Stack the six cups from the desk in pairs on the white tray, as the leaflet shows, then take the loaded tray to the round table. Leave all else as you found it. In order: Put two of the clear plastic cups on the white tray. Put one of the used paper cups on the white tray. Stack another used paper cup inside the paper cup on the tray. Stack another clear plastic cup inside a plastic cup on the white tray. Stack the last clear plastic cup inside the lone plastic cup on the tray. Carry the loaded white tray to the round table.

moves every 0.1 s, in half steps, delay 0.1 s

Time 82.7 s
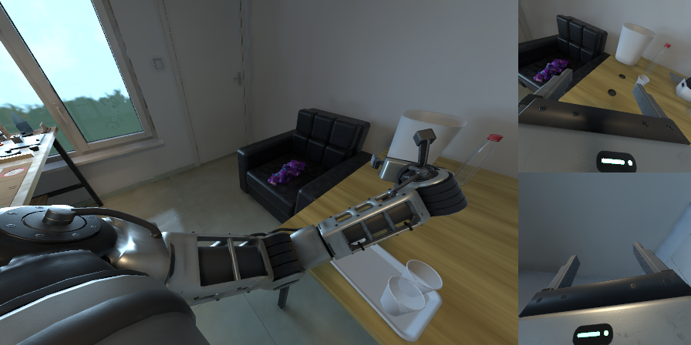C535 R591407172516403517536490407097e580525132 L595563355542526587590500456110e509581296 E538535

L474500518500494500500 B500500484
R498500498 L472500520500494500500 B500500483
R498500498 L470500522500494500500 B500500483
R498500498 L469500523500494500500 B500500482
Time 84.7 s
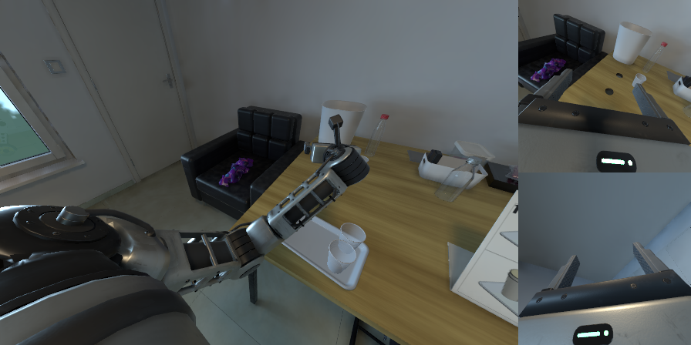C535 R590406170516403516534490406097e578525131 L551562379514526596599500486110e490591305 E538535

L446500518500490500500 B500500475
L446500517500490500500 B500500476
L445500518500490500500 B500500476
L445500517500490500500 B500500476
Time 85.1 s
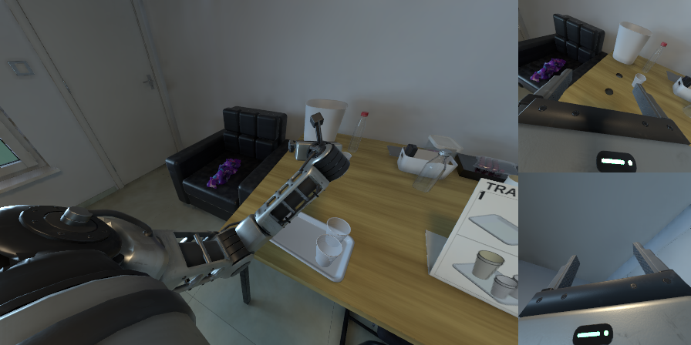C535 R590406170516403516534490406097e578525131 L539562383506526596600500493110e484593307 E538535

L446500512500490500500e480510498 B500500476
L446502513500490502500 B500500476
L446500514500490500500 B500500476
L447500513500490500500 B500500476
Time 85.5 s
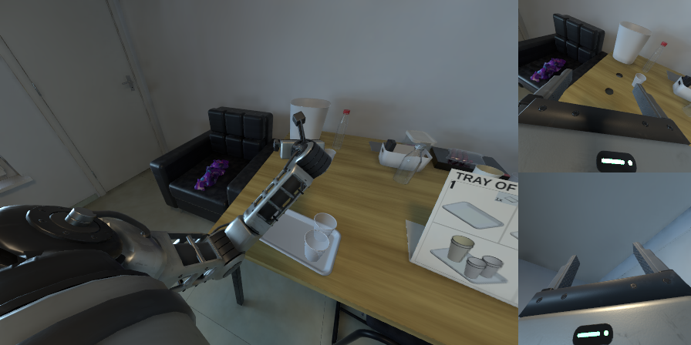C535 R590406170516403516534490406097e578525131 L526562386499526596600500501110e478594307 E538535

L446500510500490500500 B500500477
L446500509500490500500 B500500478
R500500502 L446500508500490500500 B500500478
R500500502 L446500509500490500500 B500500478
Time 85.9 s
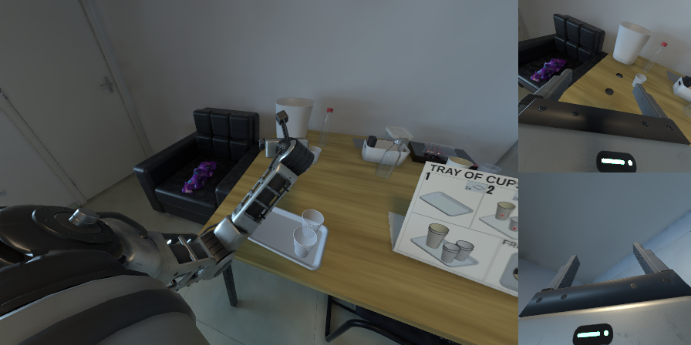C535 R590406170516403516534490406097e578525131 L514562387492526596600500508110e473596307 E538535

L448500506500490500500 B500500479
R502500502500498500500 L450500505500492500500 B500500480
L452500503500492500500 B500500480
L452500504500492500500 B500500481
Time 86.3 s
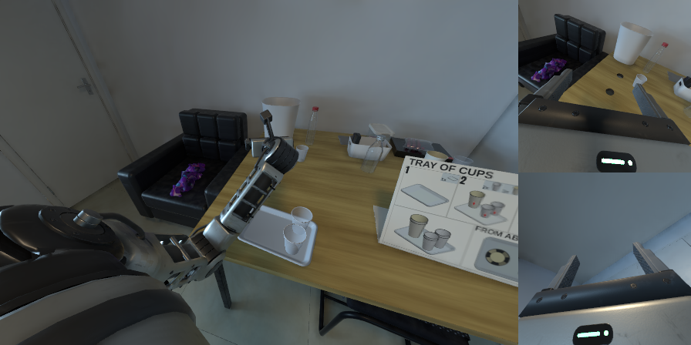C535 R591406171516403516534490407097e578525131 L503562388486526595599500515110e467597307 E538535

R500500502 L454500502500492500500 B500500481
L456500502500492500500 B500500482
R502500502 L458500501500492500500 B500500483
R502500502 L458500500500492500500e486506493 B500500484
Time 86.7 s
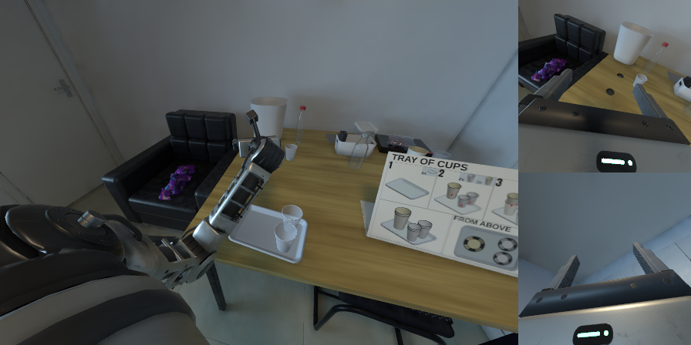C535 R591406171516403516534490407097e579525132 L493562389480526594598500521110e462598306 E538535

R502500504 L460500498500492500500 B500500484
R502500504500498500500 L462500498500492500500 B500500485
L462500499500494502500 B500500487
R502500502 L466500499500494500500 B500500488
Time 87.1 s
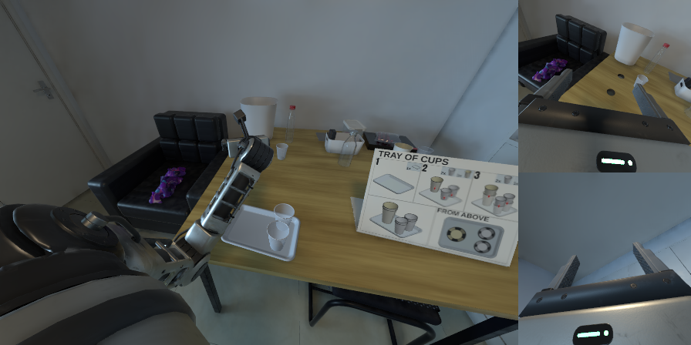C535 R591406172516403517535490407097e580525132 L484562388475526593596500526110e458598305 E538535

L468500498500494500500 B500500488
R502500502 L472500498500494500500 B500500489
R500500502500498500500 L474500498 B500500490
R500500504 L474500498500496500500 B500500491
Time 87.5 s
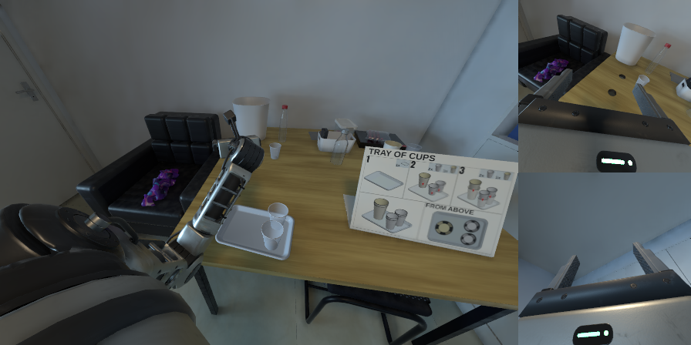C535 R591406172516403517535490407097e580525132 L477562388471526592595500530110e454599304 E538535

R502500504 L476500496500496500500 B500500492
R502500504 L478500496500496500500 B500500493
R502500502 L482500498500496500500 B500500494
R502500502500498500500 L484500498500496500500 B500500495
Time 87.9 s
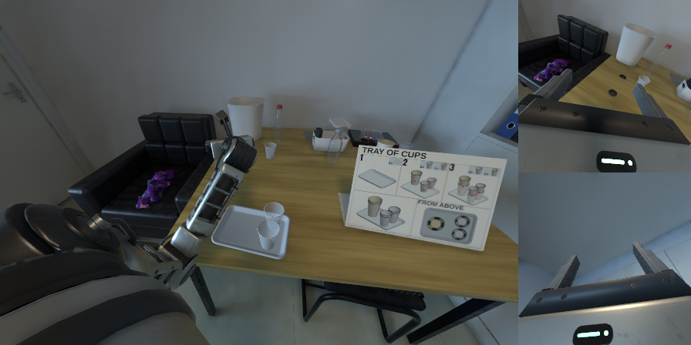C535 R592406173515403517536490407097e581525133 L472562387468526591594500533110e452599303 E538535

R502500504 L486500498 B500500496
R502500504 L488500498500498500500
R500500504 L490500500 B500500499
R502500504 L494500500500498500500
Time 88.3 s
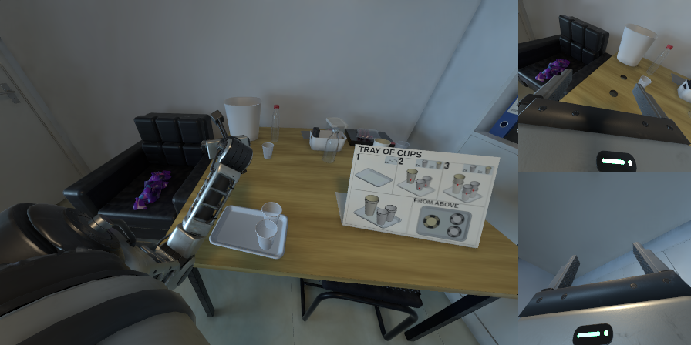C535 R592406174515403517537490408097e582524133 L469562387467526591594500535110e450599302 E538535

R502500502500498500500 L496500498
hold
R500500502 L496500500
hold
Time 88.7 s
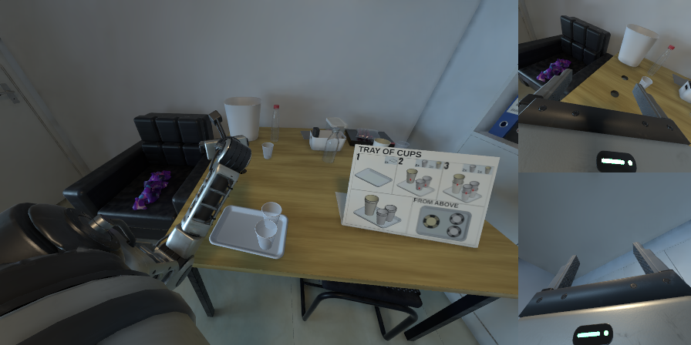C535 R592406174515403517538490408097e583524134 L468562386466526590594500535110e450599302 E538535

hold
hold
L488496506500498500500
L476490512500494500500
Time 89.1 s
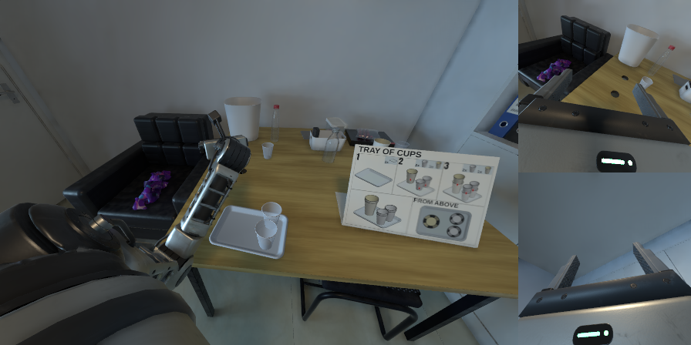C535 R592406174515403517538490408097e583524134 L468562387466526590594500535110e450599303 E538535

L464486520500492500500
L452484523500490500500
L436478529502486502500
L424476535502482502500
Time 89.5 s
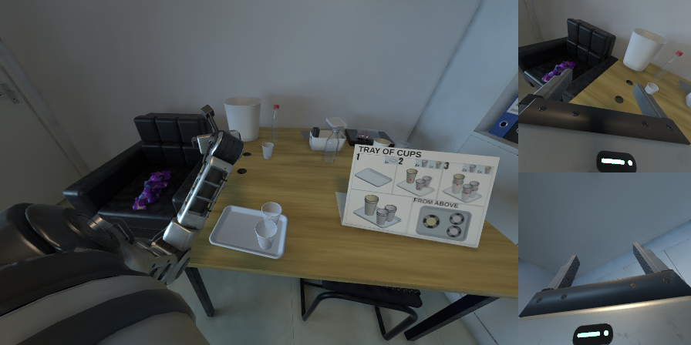C535 R592406174515403517538490408097e583524134 L458559391459526588591500542110e447596307 E538535

L420474533500482502500
L420474527500484502500e486480522
L420474523502484500500
L418474519502482500500
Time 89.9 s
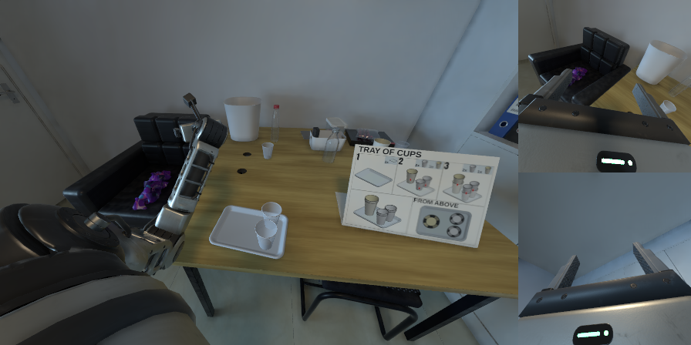C535 R592406174515403517538490408097e583524134 L440553398448525582584501554110e443591312 E538535

L416474515502482502500
L416476511502484502500
L414476507500484502500
L412474505500484500500
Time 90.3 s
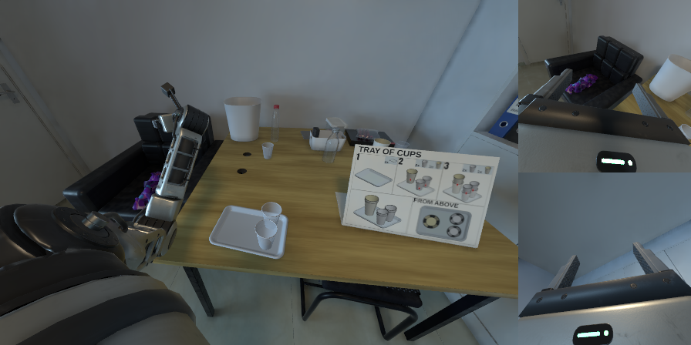C535 R592406174515403517538490408097e583524134 L422548402437523574577501564110e437586315 E538535

L414474505502486500500
L414476503502486502500e478480510
L412478501500484502500
L414476499500484502500
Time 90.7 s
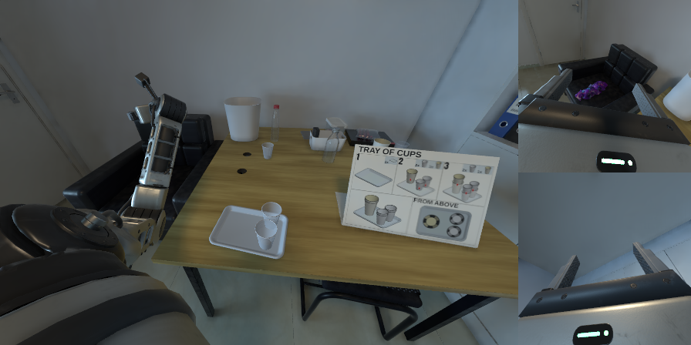C535 R592406174515403517538490408097e583524134 L402542403429523567569501573110e431581318 E538535

L416476495502486502500
L416478493502486502500
L414478491500486500500
L412478487500486500500
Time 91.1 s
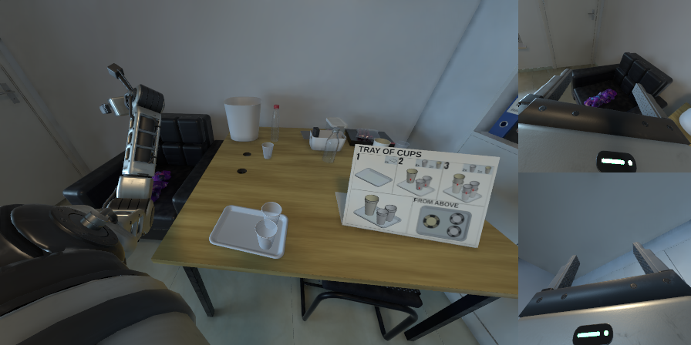C535 R592406174515403517538490408097e583524134 L383537402422521558560501580110e425575319 E538535

L412478481502486502500
L416480475502486502500
L416480473500486502500e482478502
L414480471500486502500
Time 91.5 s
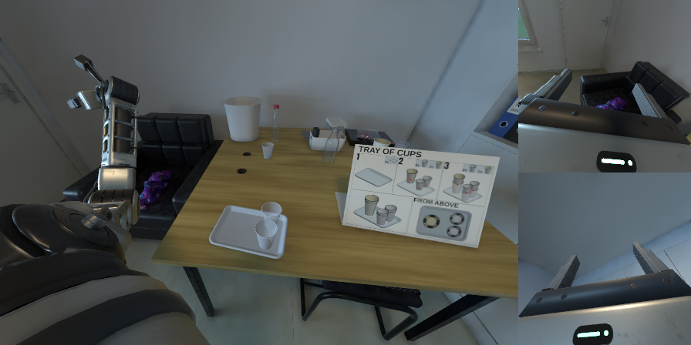C535 R592406174515403517538490408097e583524134 L363532398416521550551501586110e420570319 E538535

L418478469502486500500
L422480467500486500500
L422480465500486502500
L422482465502486502500
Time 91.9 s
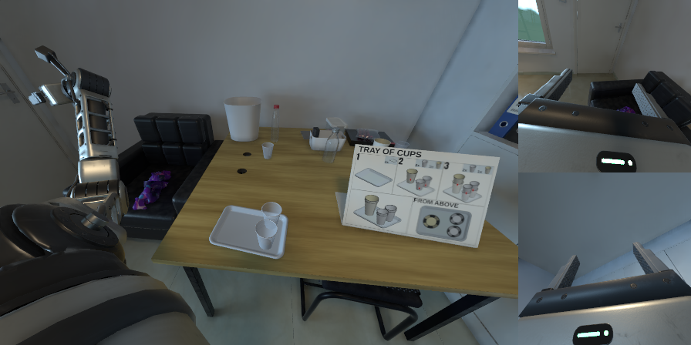C535 R592406174515403517538490408097e583524134 L345528391411520540541501591110e415564319 E538535

L425484463502488500500
L427482459500488500500
L427480455500488502500
L425482453500488502500
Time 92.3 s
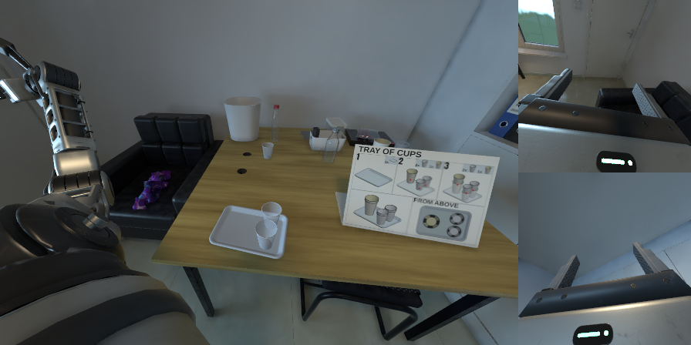C535 R592406174515403517538490408097e583524134 L328524382407519532532501595110e410557318 E538535

L427482451500486502500
L431480449502486502500
L433480447502488500500
L433480445500488500500
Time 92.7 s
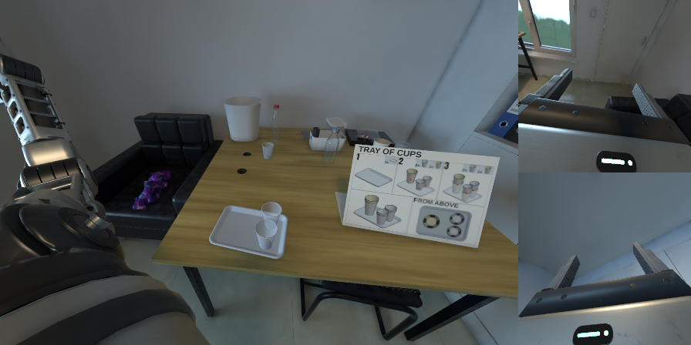C535 R592406174515403517538490408097e583524134 L311519371404518522523500597110e405549316 E538535

L443484451500488502500
L455488459500490502500
L464490470500494500500
L474492478502496500500
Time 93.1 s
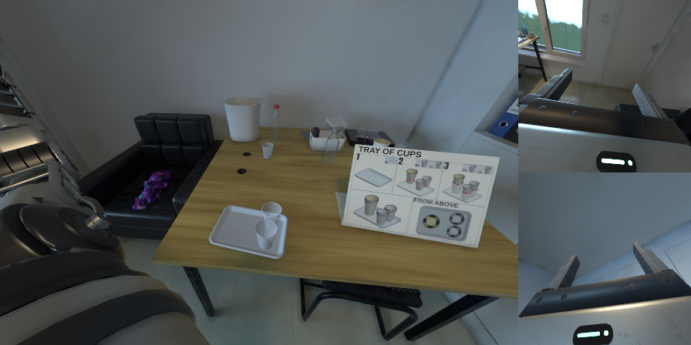C535 R592406174515403517538490408097e583524134 L299516362403517515515500599110e402541314 E538535

L486496488
hold
hold
hold
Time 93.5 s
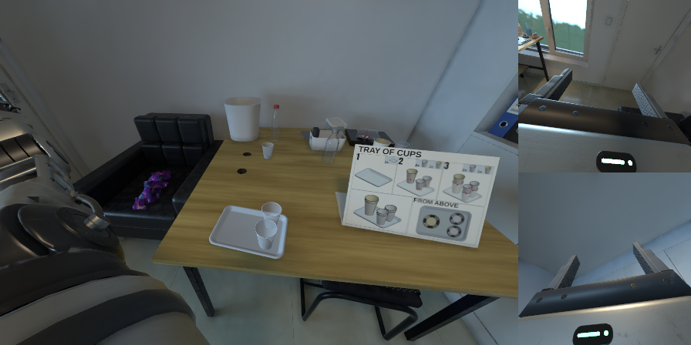C535 R592406174515403517538490408097e583524134 L297515359403517514514500599110e402539314 E538535

B500500497
B500500490
B500500479
L502500502 B500500467
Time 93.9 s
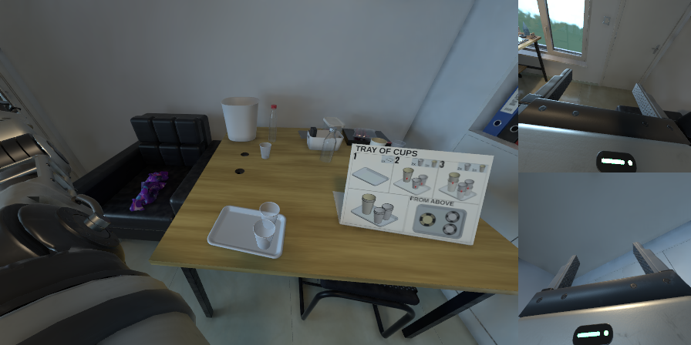C535 R592406174515403517538490408097e583524134 L297515359403517514514500599110e402540314 E538535

R500500498 B500500457
L502500502 B500500448
L502500502 B500500441
B500500434
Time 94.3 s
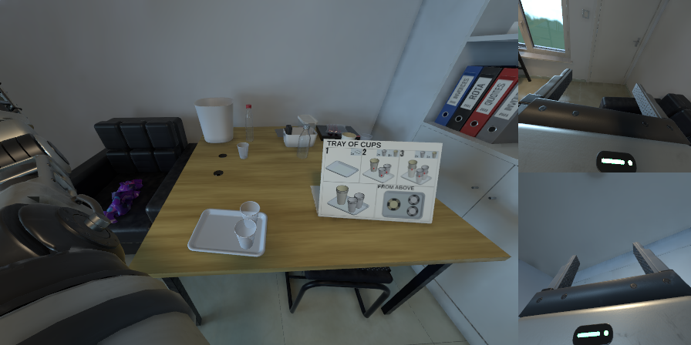C535 R592406174515403517538490408097e583524134 L297515360403517514514500599110e402540314 E538535

B500500429
R498500498 L500500500 B500500426
B500500424
L500500502 B500500424
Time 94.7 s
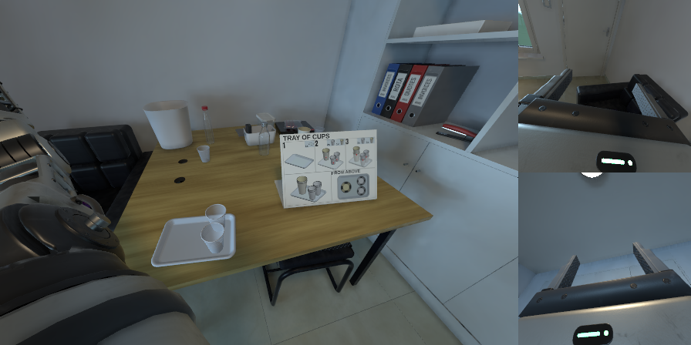C535 R592406174515403517538490408097e582524134 L297515360402517514514500599110e402540314 E538535

B500500425
B500500429
L500500498 B500500434
B500500440
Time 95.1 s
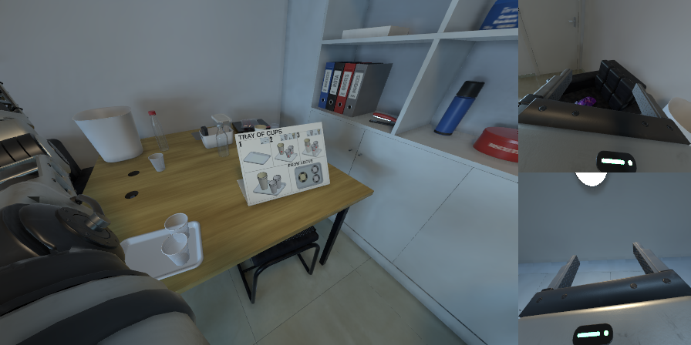C535 R592406174515403517538490408097e582524134 L297515360402517514514500599110e402540314 E538535

B500500448
R502500502 B500500457
L498500498 B500500467
B500500478
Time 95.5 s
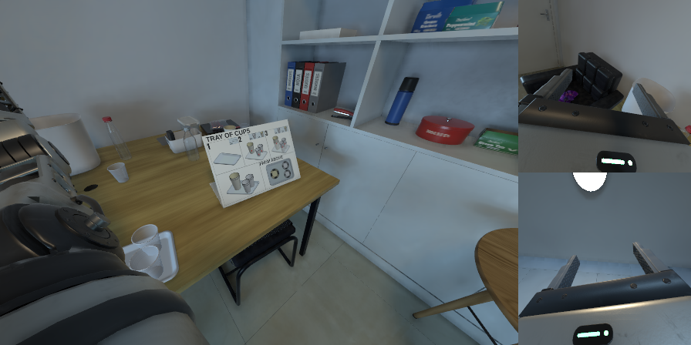C535 R592406174515403517538490408097e582524134 L297515360402517514514500599110e402540314 E538535

L498500498 B500500489
R500500502 L496500496 B502500497
L498500498 B509500500
B518500500
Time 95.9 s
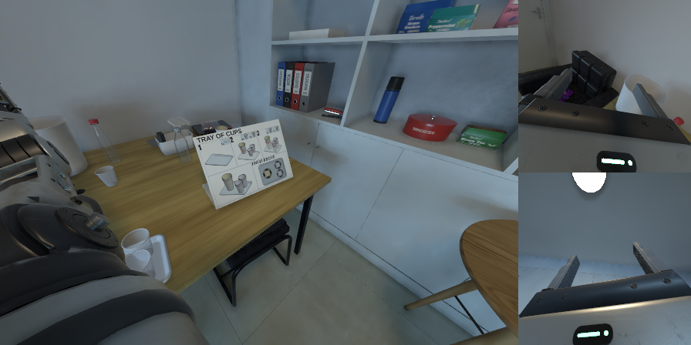C535 R592406174515403517538490408097e583524134 L297516359403517514514499599110e402540315 E538535

B528500499
B536500498
B543500498
B550500498
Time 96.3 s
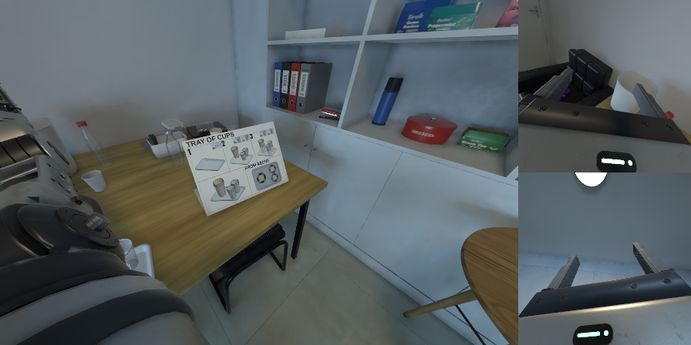C535 R592406174515403517538490408097e583524134 L297515359403517514514499599110e402540314 E538535

B556500497
B561500497
B564500497
B566500497
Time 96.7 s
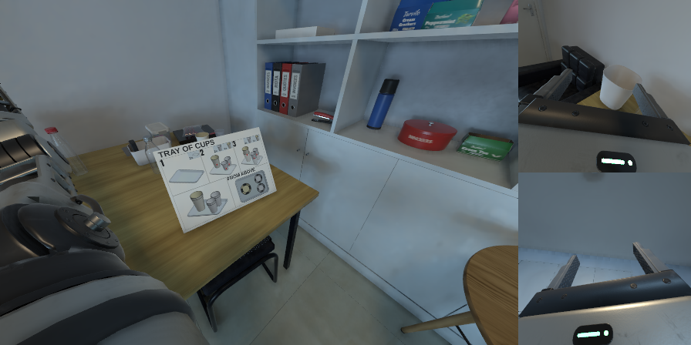C535 R592406174515403517538490408097e583524134 L297515359403517514514500599110e402540314 E538535

B567499497
B568499498
B567500498
B564500497
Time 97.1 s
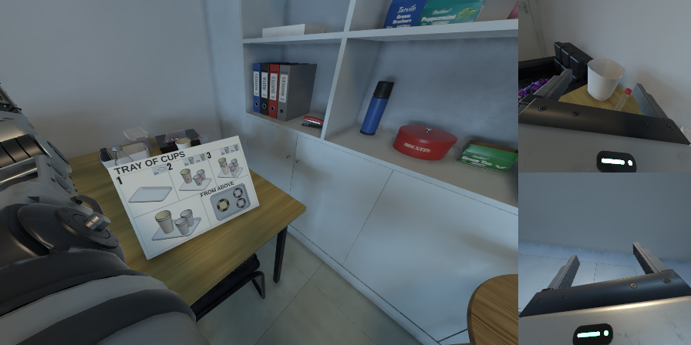C535 R592406174515403517538490408097e583524134 L297515359403517514514500599110e402540314 E538535

B560500497
B556500497
B551500498
B544500498
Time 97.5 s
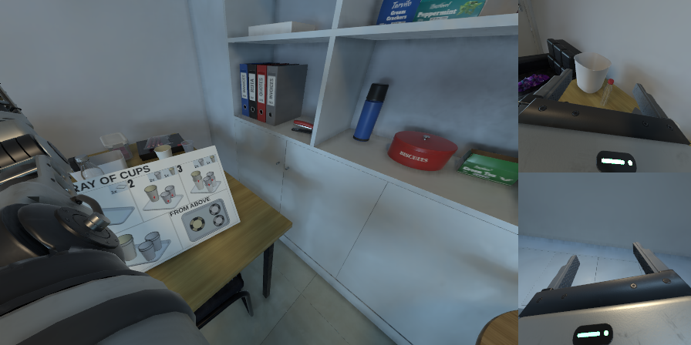C535 R592406175515403517538490408097e583524134 L297515359402517514514500599110e402540314 E538535

B536500499
B528500499
B519500499
B510500499
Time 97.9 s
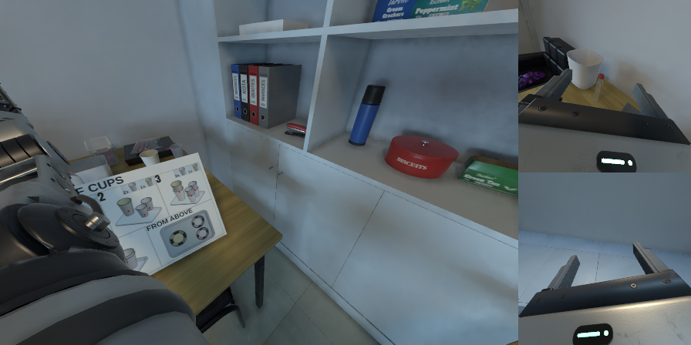C535 R592406175515403517538490408097e583524134 L297515359402517514514500599110e402540314 E538535

hold
hold
hold
hold
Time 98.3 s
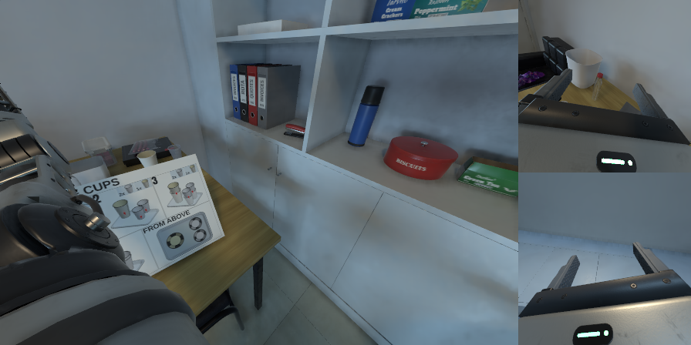C535 R592406174515403517538490408097e583524134 L297515359403517514514500599110e402540314 E538535

hold
hold
hold
B508500497
B523500492
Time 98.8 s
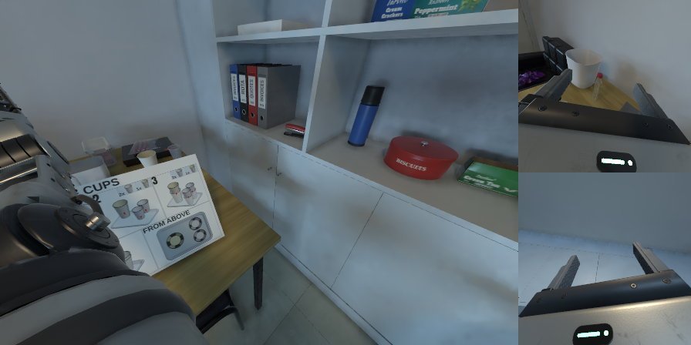C535 R592406174515403517538490408097e583524134 L297516359403517514514499599110e402540315 E538535

B538500487
B545499485
B543499486
B532500489
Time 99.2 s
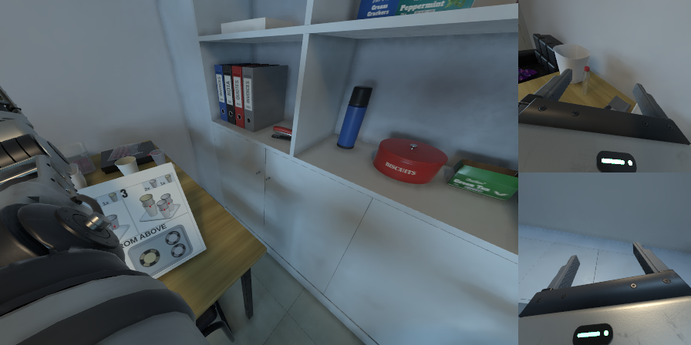C535 R593406175515403517538490408097e582524134 L297515359402517514514500599110e402540314 E538535

B516500495
B510500501
B519500506
B534500510
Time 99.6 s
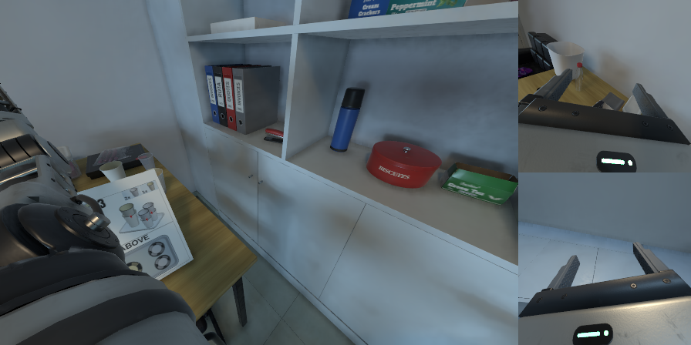C535 R592406174515402516538490408097e583524135 L297516359403518514514499599110e403540315 E538535

B544500512
B544501511
B533501508
B516500504
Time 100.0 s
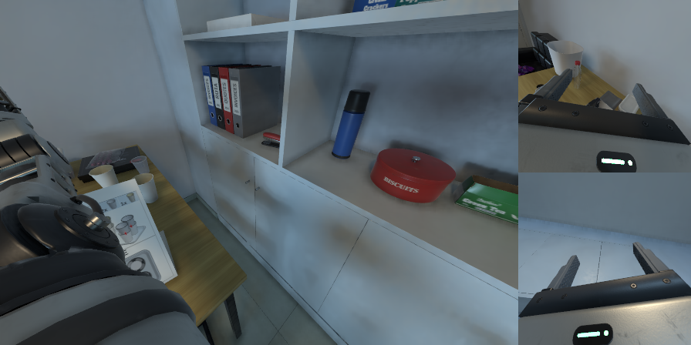C535 R593406175515403517538490408097e582524133 L297515359402517514514500599110e401540314 E538535

B508500501
B513500500
B527500500
B541500499
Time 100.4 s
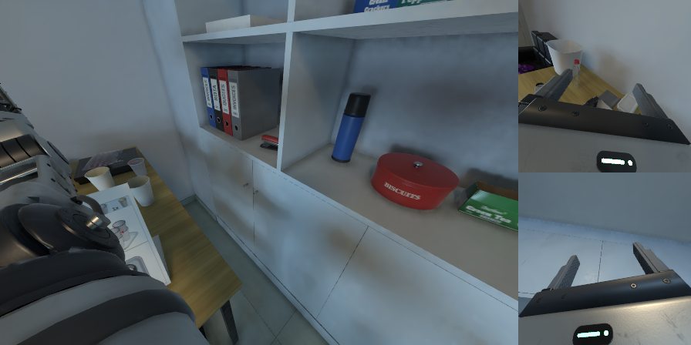C535 R592406174515403517538490408097e583524134 L297516360403517514514499599110e402540315 E538535

B551500499
B557500500
B561500500
B561500500
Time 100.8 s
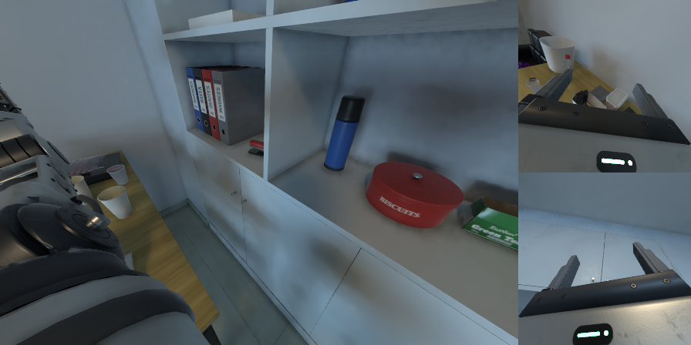C535 R592406174515403517538490408097e583524134 L297515359403517514514500599110e402540314 E538535

B559500500
B554500500
B546500499
B536500499
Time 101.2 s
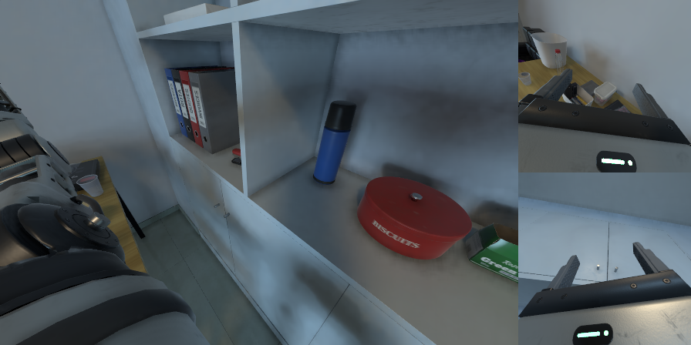C535 R592406175515403517538490408097e583524134 L297515359402517514514500599110e402540314 E538535

B524500500
B511500500
hold
hold
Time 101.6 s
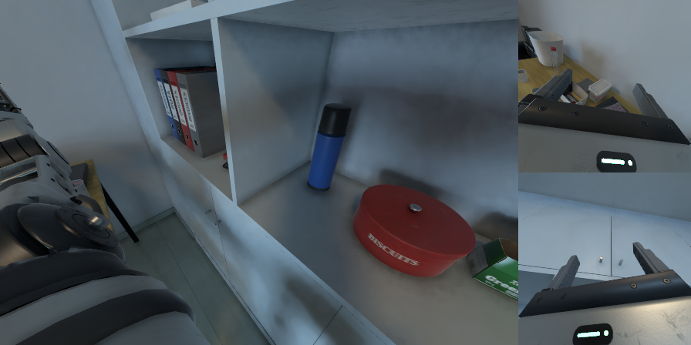C535 R592406175515403517538490408097e583524134 L297515359402517514514500599110e402540314 E538535

hold
hold
hold
hold
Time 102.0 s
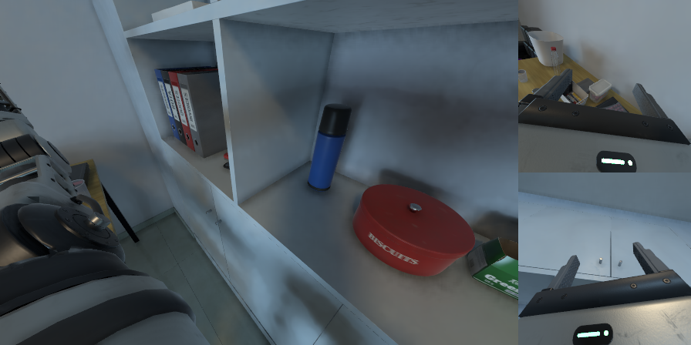C535 R592406174515403517538490408097e583524134 L297515359403517514514500599110e402540314 E538535

L506510498
L512522496
L518534494
L524542490500498500500
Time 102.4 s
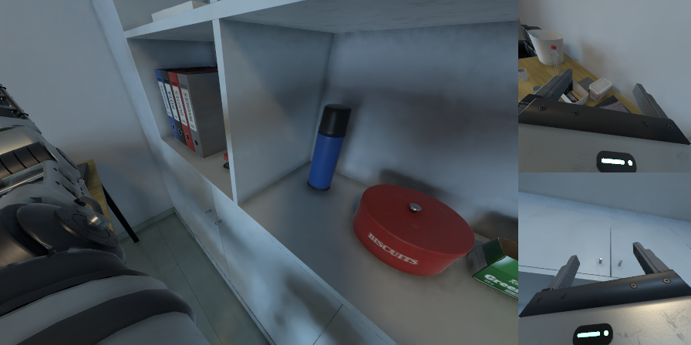C535 R592406174515403517538490408097e583524134 L299520358403517514514500599110e404547315 E538535

L532554488
L538564487500498498500
L540566485
L540564485498498500500
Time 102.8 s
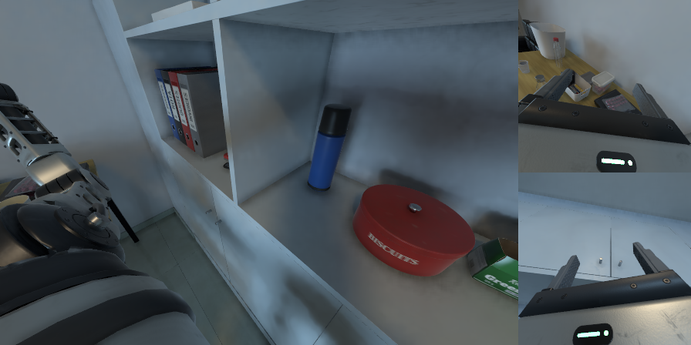C535 R592406174515403517538490408097e583524134 L307533355403518513513499599110e412563317 E538535

L540564487498496500500
L538566487
L538566487
L540564487500498498500
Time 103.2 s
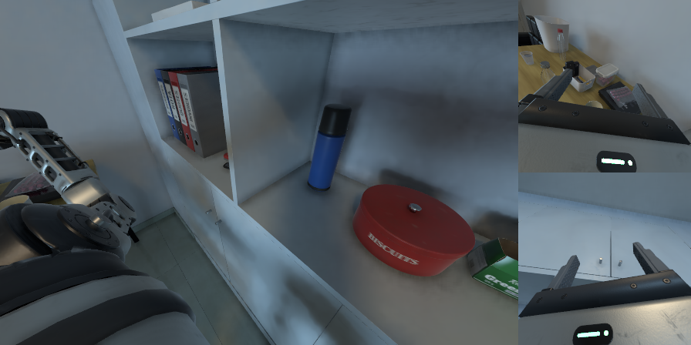C535 R592406174515403517538490408097e583524134 L316547352402518512512500599110e421577314 E538535

L540564487
L540566489500498500500
L538568489500498500500
L538568487500498498500
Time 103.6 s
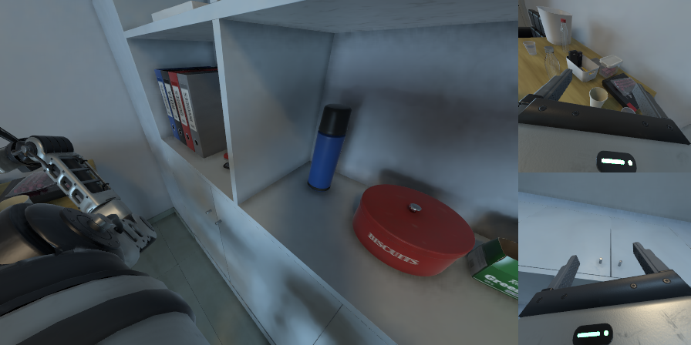C535 R592406174515403517538490408097e583524134 L325562349402519511511500599110e430588309 E538535

L538568485
L536568484500498500500e550534479
L536566484
L538564487500498498500
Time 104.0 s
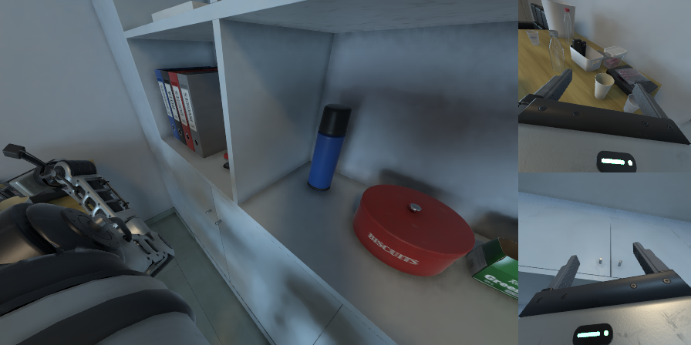C535 R592406174515403517538490408097e583524134 L334577346402519510510500600110e441597304 E538535

L538564489
L538564489500498500500
L534556490498498500500
L528546492
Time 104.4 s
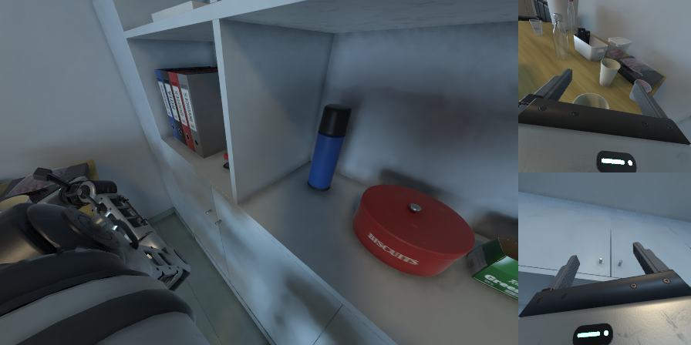C535 R592406174515403517538490408097e583524134 L342591343402520508508500600110e451602298 E538535

L520534494500498500500
L512524496
L506514498
hold
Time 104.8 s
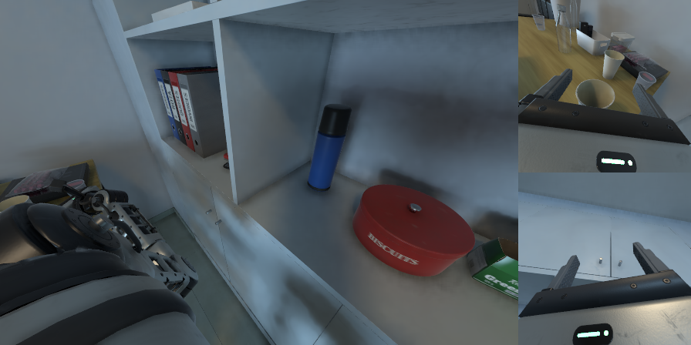C535 R592406174515403517538490408097e583524134 L345596342402520507508500600110e454603295 E538535

L500500500
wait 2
L496506498
L492512498
L486518496500500498500
